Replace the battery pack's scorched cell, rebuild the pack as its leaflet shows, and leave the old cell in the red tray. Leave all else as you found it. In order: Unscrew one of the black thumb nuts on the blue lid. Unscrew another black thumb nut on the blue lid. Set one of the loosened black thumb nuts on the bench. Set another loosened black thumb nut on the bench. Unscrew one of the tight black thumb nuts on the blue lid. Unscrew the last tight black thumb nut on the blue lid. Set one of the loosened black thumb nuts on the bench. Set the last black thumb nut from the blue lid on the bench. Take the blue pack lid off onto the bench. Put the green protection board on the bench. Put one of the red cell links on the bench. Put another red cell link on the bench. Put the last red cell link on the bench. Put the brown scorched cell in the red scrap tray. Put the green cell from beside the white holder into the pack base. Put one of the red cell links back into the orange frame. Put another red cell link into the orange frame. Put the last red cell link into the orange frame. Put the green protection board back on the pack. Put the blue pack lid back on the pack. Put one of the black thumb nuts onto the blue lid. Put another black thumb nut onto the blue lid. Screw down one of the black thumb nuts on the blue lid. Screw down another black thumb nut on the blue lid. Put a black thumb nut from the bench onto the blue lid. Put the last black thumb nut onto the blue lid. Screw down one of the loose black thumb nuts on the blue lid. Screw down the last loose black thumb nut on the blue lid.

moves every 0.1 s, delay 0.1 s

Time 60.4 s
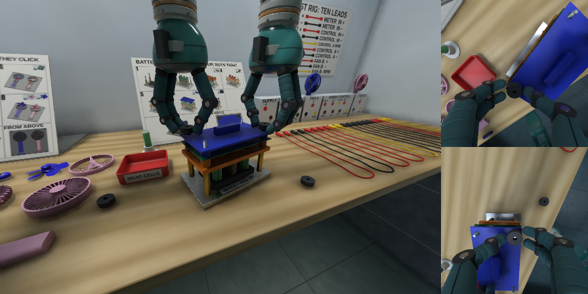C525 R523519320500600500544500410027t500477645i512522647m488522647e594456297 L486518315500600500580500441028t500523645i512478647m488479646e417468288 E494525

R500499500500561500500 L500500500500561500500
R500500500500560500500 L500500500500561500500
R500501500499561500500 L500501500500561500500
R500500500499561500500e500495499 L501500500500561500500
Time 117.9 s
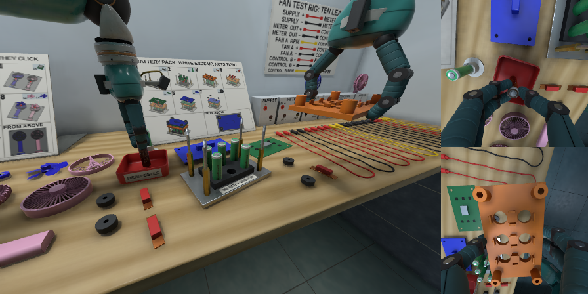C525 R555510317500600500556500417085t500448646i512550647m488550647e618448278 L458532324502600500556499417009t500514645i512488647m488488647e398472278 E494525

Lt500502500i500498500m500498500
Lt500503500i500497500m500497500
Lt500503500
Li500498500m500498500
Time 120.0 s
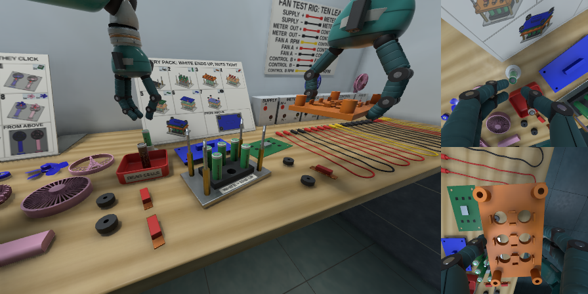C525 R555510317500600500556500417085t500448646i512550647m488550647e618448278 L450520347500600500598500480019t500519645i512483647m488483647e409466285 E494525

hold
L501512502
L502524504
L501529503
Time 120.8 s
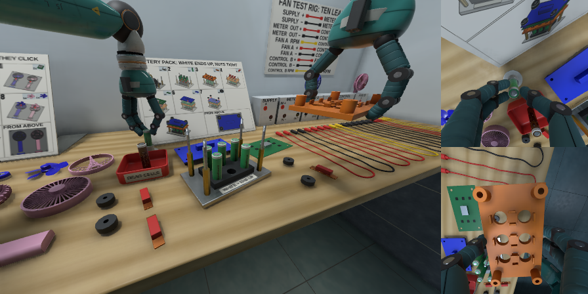C525 R555510317500600500556500417085t500448646i512550647m488550647e618448278 L450532348500600500598500480012t500516646i512487647m488486647e410472285 E494525

L500501500t500501500i500506500
Lt500494498i500504498m500506498
L500498500t500484493i500510495m500513496
L500487500t500480490i500513493m500517494
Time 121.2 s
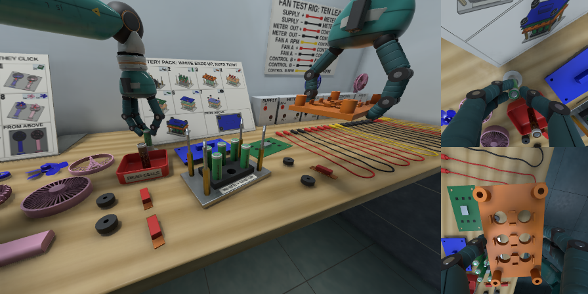C525 R555510317500600500556500417085t500448646i512550647m488550647e618448278 L450532348500600500598500480009t500515646i512492646m488485646e410472285 E494525

L500475500t500479489i500513493m500519492
L501468500i500510495m500521491
L502466499t500481490i500506498m500523490
L508468495499503500500t500480489i500502500m500527487
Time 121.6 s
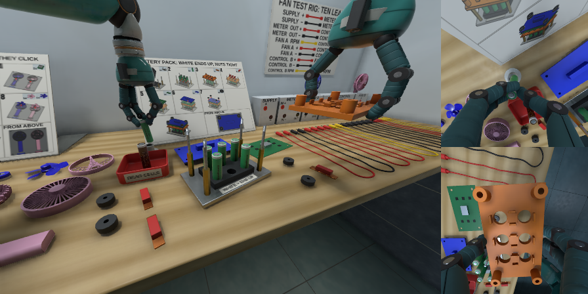C525 R555510317500600500556500417085t500448646i512550647m488550647e618448278 L450521348500600501598500480001t500510643i512501641m488484647e410466285 E494525

L517471488499507500500m500528487
L531472481500513500500t500479489m500528486
L541474476500517500500
L547475472500518500500
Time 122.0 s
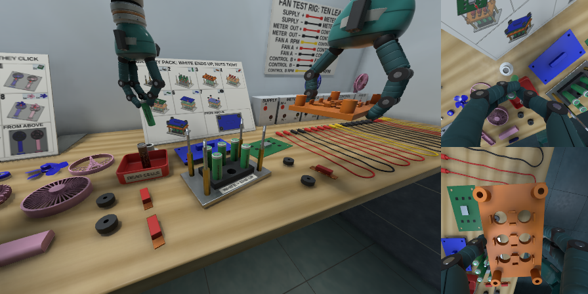C525 R555510317500600500556500417085t500448646i512550647m488550647e618448278 L460509342500600500594500467000t500510643i512501642m488484647e412460286 E494525

L549477470500519500500t500479488i500503499m500530485
L549483470499520500500t500477487i500504499m500531484
L551489469499521500500t500478487i500503499
L552494469499520500500t500484492i500498502m500527487
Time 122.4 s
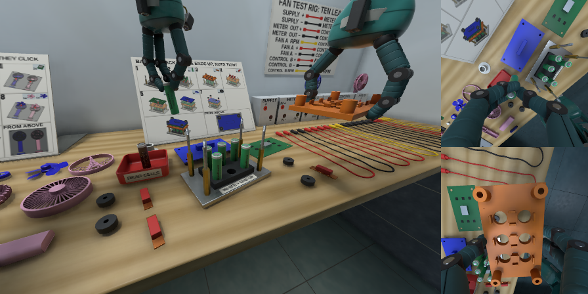C525 R555510317500600500556500417085t500448646i512550647m488550647e618448278 L481500329500600500581500441000t500509643i512501642m488484647e422457289 E494525

L551498469500520500500i500497502
L546501474500518499500
L539503479500515499500
L526505486499509500500
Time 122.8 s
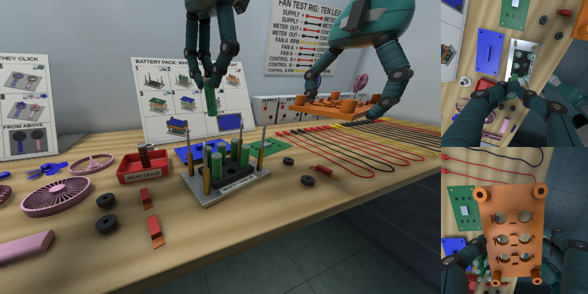C525 R555510317500600500556500417085t500448646i512550647m488550647e618448278 L502500317500600500561500421001t500510644i512500643m488484647e434456292 E494525

L515507491499505500500
hold
L501502499500501499500
Li500496502m500528486
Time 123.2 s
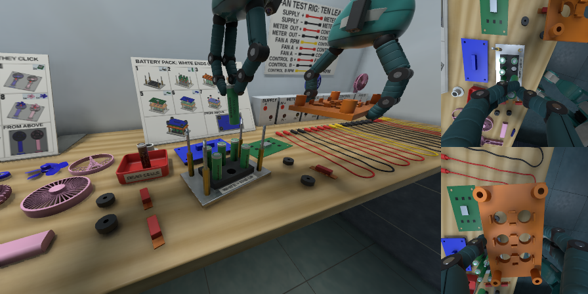C525 R555510317500600500556500417085t500448646i512550647m488550647e618448278 L508502314500600500556500417001t500510644i512500643m488484647e437457292 E494525

hold
R502500500 L500501500501500501500
R508500502 L502511498504500504500
R515500503 L505523496507500508500
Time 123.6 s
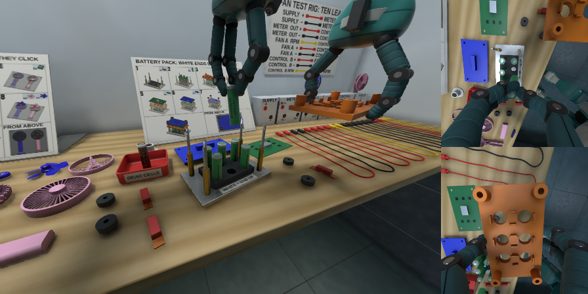C525 R555510317500600500556500417085t500448646i512550647m488550647e619448278 L508503314499600501555501417001t500510644i512500643m488484647e438458292 E494525

R518500503 L506533495509500509500i500495503m500528485
R516499502 L505538495510500509500
R509499501 L502538495510500507500
L501535495509500506500
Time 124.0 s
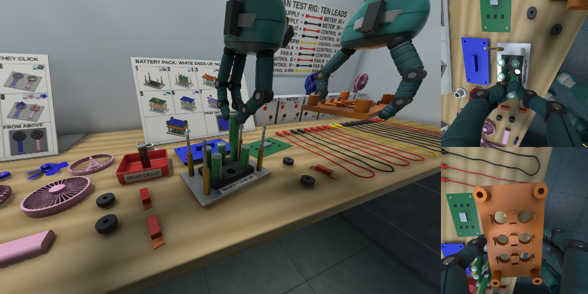C525 R562510319500600500556500417085t500448646i512550647m488550647e622448274 L509517312486598514554520418001t500510644i512500643m488484647e444462293 E494525

L500527497t500483491i500496502m500530483
L500517498502500501500
L500508499
Li500495502
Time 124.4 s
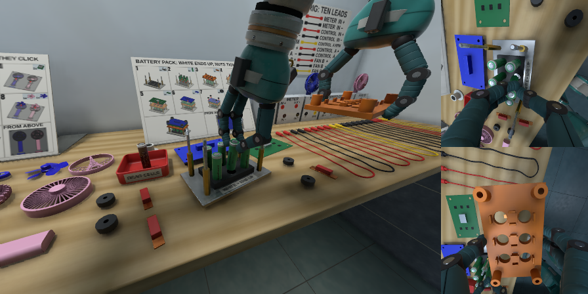C525 R562510319500600500556500417085t500448646i512550647m488550647e622448274 L509527311482596521553527420001t500510644i512500643m488484647e446466293 E494525

hold
hold
L499501501
L499502501i500494503
L500503500
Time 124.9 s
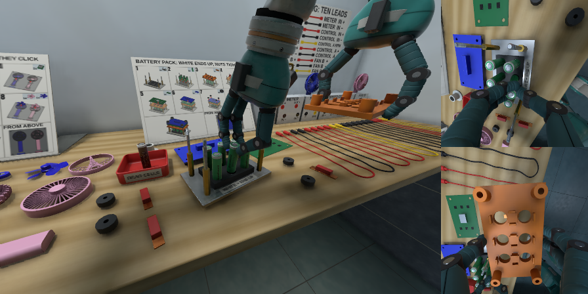C525 R562510319500600500556500417085t500448646i512550647m488550647e622448274 L509528311482596521553527420001t500510644i512500643m488484647e445466293 E494525

L501503498
L502502497
L502502497
L502502497
